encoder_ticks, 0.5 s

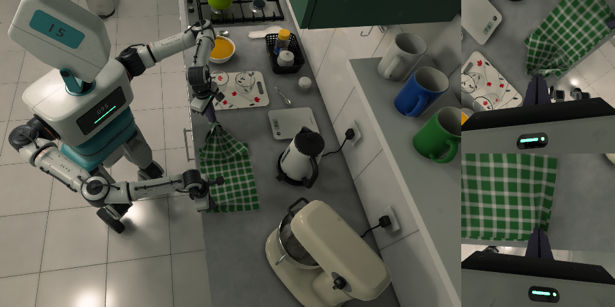R joints 86 0 -88 51 84 -74 10, 616 41 17, 19 18 -97, 66 -75 -1, 3. L joints 114 58 -93 115 98 -103 66, 422 289 180, 14 14 -98, 18 -98 -12, 3. Torso joints 372. Camera 898 -325 1237, -26 43 -86, 80 59 5
3026,2051,1044,2624,2999,1209,2157,3,3348,2706,995,3356,3161,874,2799,3,372

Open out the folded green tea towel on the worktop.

3034,2053,1051,2618,3003,1199,2148,4,3349,2706,995,3357,3161,874,2799,5,372
